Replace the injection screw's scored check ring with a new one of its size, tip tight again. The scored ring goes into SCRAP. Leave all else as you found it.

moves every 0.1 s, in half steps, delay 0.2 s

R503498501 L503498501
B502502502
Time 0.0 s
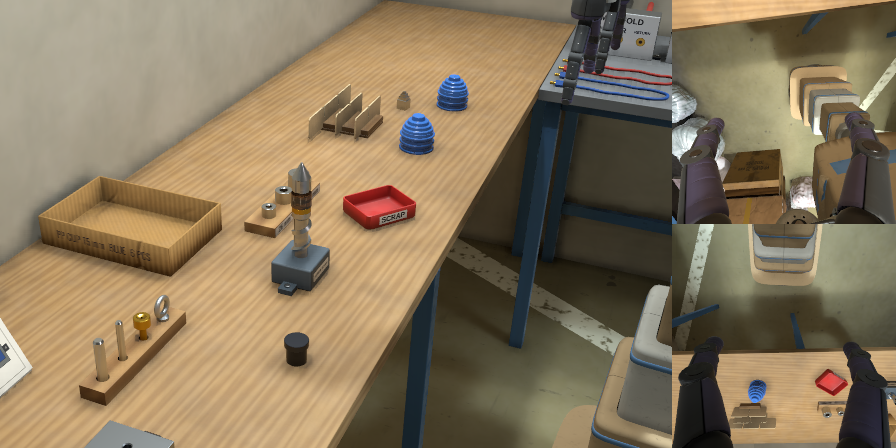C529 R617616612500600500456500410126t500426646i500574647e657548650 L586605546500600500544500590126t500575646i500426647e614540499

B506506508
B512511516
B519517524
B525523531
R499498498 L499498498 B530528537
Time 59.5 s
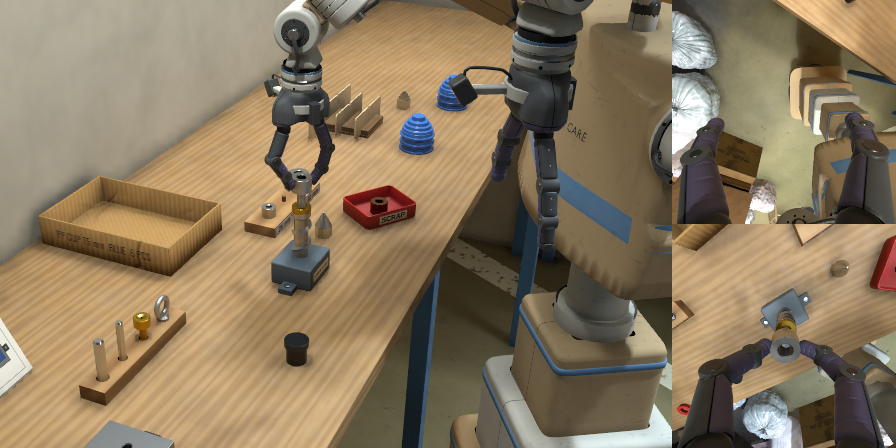C529 R487648546501600500582499557026t500480645i500522646e527567583 L547605449500600500486500599126t500575646i500426647e597540426

R503516501
R503508501
hold
hold
R503500501500502500500t500511496i500483494
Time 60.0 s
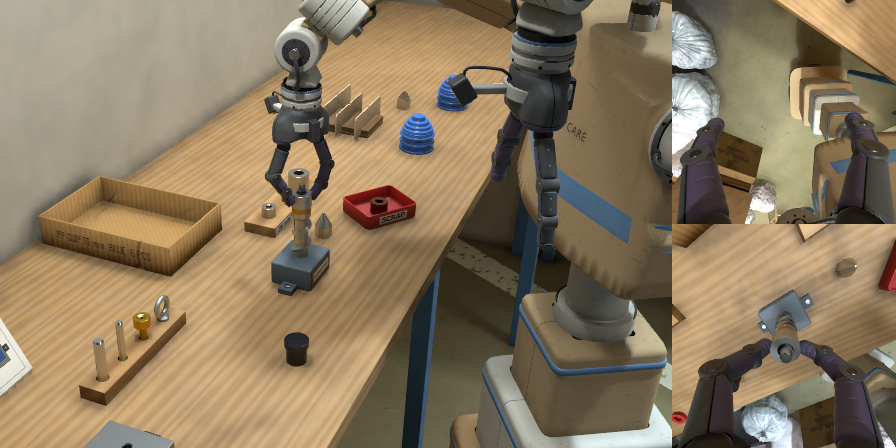C529 R487654546501600500582499557025t500480645i500522646e525570584 L547605449500600500486500599126t500575646i500426647e597540426

R503500501500504500500t500501500i500499500
R503498501500504500500t500498500i500502500
R503494501500504500500t500496500i500503500
R503472501t500488500i500509500
R503448503498498501500t500488500i500511500
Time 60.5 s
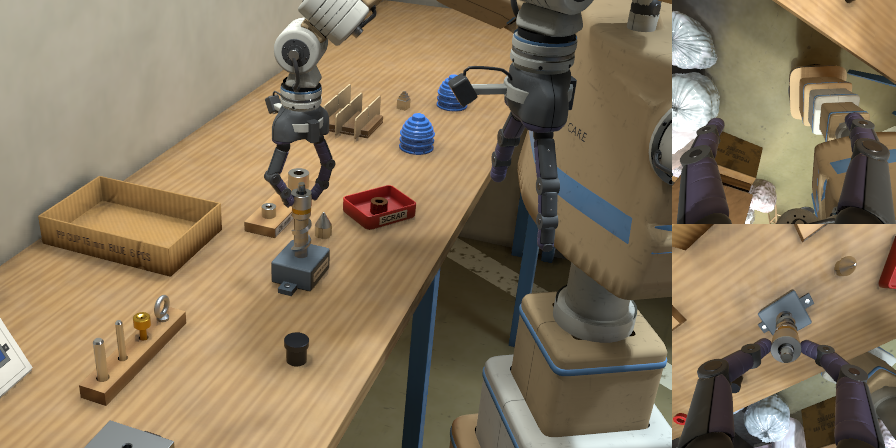C529 R487654546501600500583499555030t500478646i500525647e525570584 L547605449500600500486500599126t500575646i500426647e597540426

R506442513500488500500t500492500i500507500
R509450525500478500500i500502500
R511468536500470500500
R515488550500466500500
R516498556500464500500
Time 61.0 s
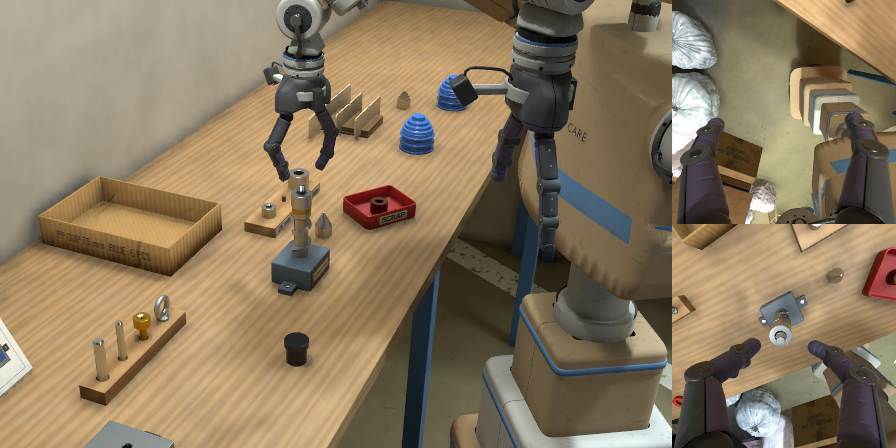C529 R488642549500600500577500564051t500467646i500534647e528563586 L547605449500600500486500599126t500575646i500426647e597540426

R516504556500464500500
R518506556502464499500
R517508554501464497500
R514512553500464500500
R513518551500464500500e497508547
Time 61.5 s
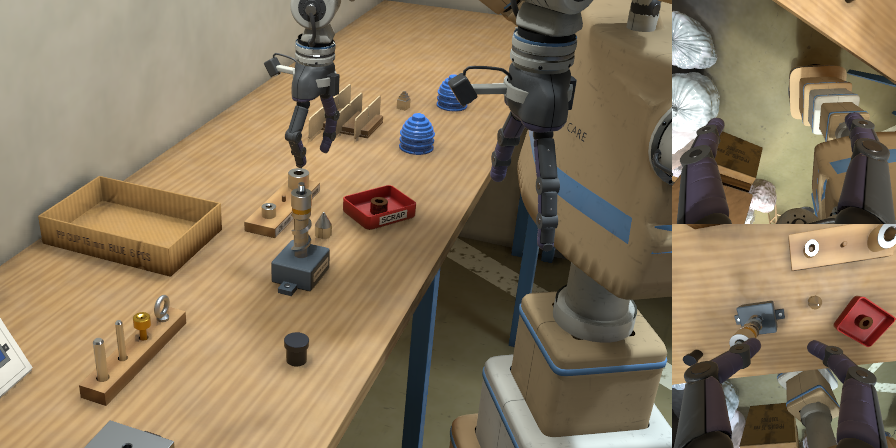C529 R492643563500600500550500586050t500467646i500533647e530558601 L547605449500600500486500599126t500575646i500426647e597540426

R514526546500464500500e492516543
R513536540500464500500e490522537
R509540531500466500500e486530528
R509546525500464500500e485532520
R506548519500464500500e482534514
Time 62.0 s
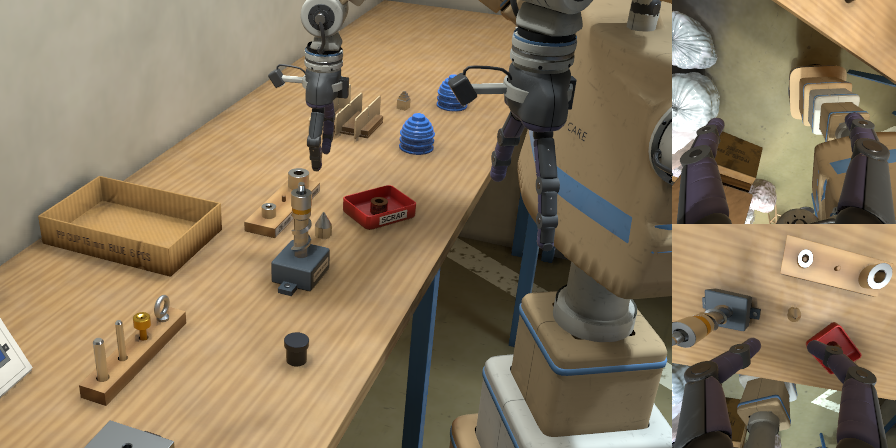C529 R494651576500600500518500598050t500467646i500533647e529561614 L547605450500600500486500599126t500575646i500426647e597540426

R506550515500464500500e481538512
R506550508500464500500e483536505
R505552507500464500500e483536501
R502548506500468500500e482542503
R502542504501472502500
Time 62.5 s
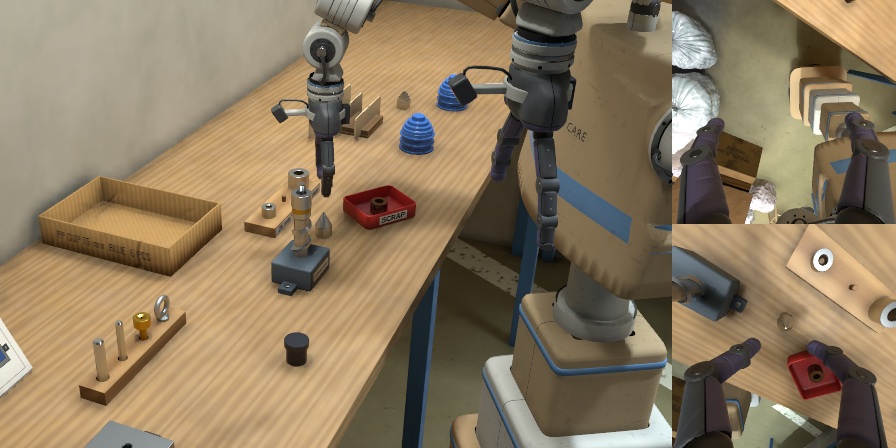C529 R495665580501600500483500599050t500467646i500533647e525570619 L547605450500600500486500599126t500575646i500426647e597540426

R503524501501484502500
R503504501498494501500
R503496501
hold
R502502499
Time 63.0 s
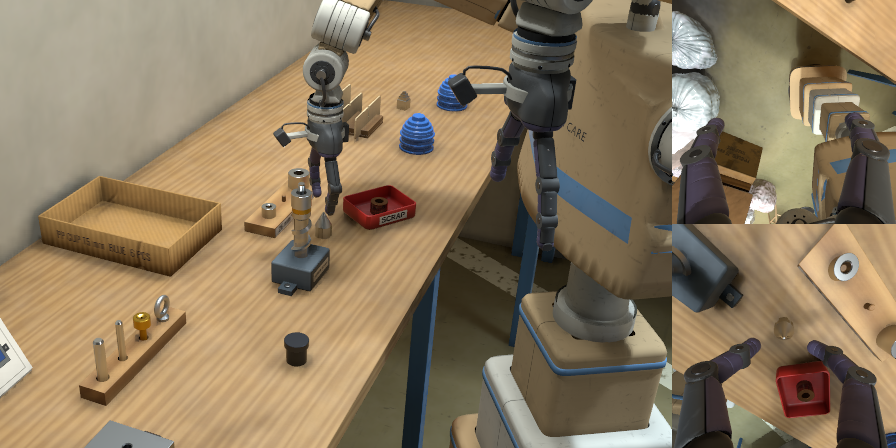C529 R495673580500600500466500594050t500467646i500533647e522576619 L547605449500600500486500599126t500575646i500426647e597540426

R500518500
R501536502
R503548501e486544497
R503550501e486550497
R503538501
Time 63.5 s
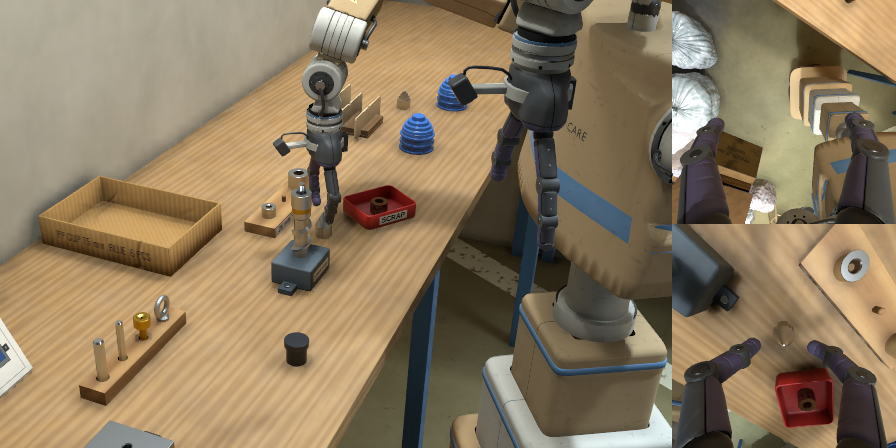C529 R495679580500600500466500594050t500467646i500533647e521579619 L547605449500600500486500599126t500575646i500426647e597540426

R503524501
R503510501
R503502501
hold
hold
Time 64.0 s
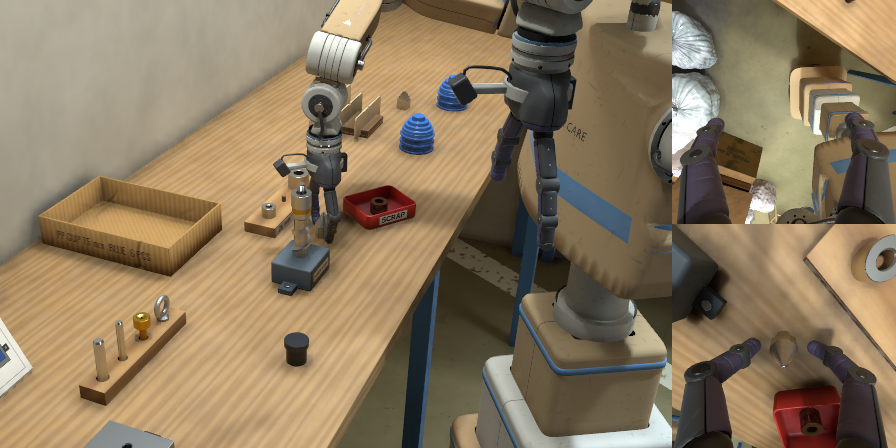C529 R495687580500600500467500594050t500467646i500533647e519587619 L547605450500600500486500599126t500575646i500426647e597540426

Rt500504500i500495500
hold
Rt500504500i500495500
Rt500504500i500495500
Rt500504500i500495500
Rt500504500i500495500
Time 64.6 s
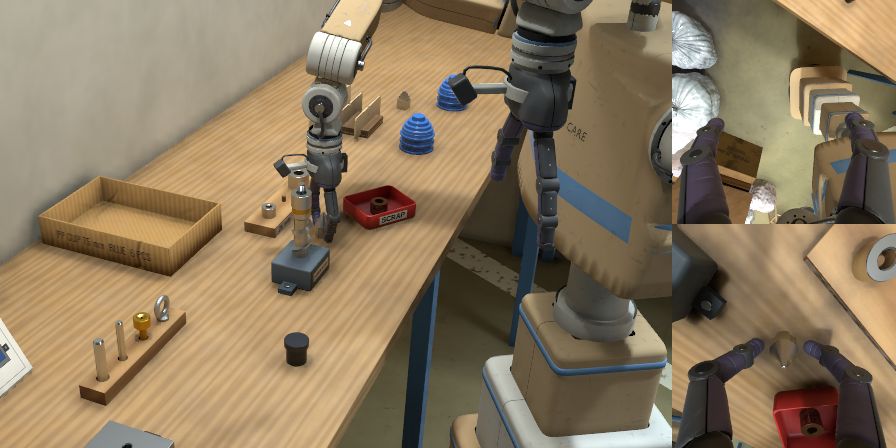C529 R495687580500600500467500594041t500471646i500528647e519587619 L547605450500600500486500599126t500575646i500426647e597540426

Rt500504500i500495500
Rt500504500i500495500
Rt500504500i500495500
Rt500504500i500495500
R503494501t500501500i500498499
R503480501t500508497i500487495
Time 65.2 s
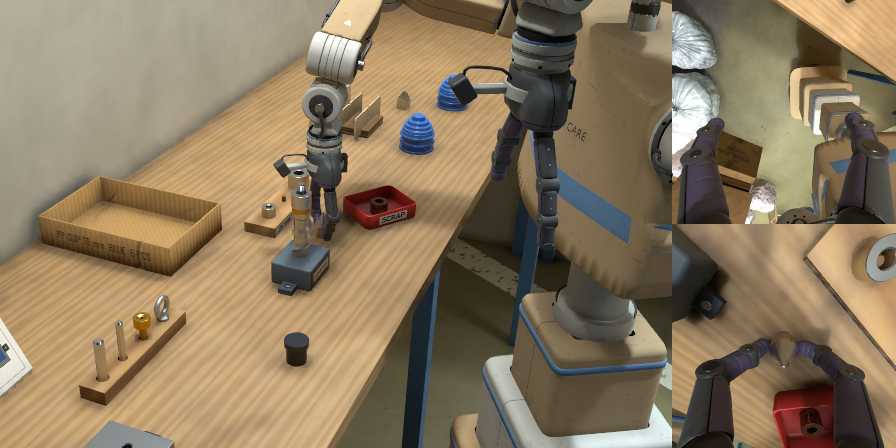C529 R495687580500600500467500594028t500478646i500521647e519587619 L547605450500600500486500599126t500575646i500426647e597540426

R502460499t500516494i500475489
R503436501500494500500t500521491i500469485
R503416503502488499500
R503404501502486499500t500521491i500470486
R500400500500484500500
